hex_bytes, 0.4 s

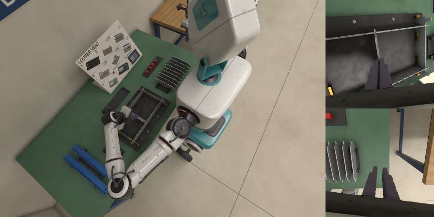R 127 777 857, 1 100 0, 68 0 74, 14. L -242 878 315, 23 90 36, 49 -43 76, 2. Base. Camera 929, -7 92 38, 100 7 0

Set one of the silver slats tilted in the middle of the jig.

800800800800800800E3A800800800800800800E57800800800
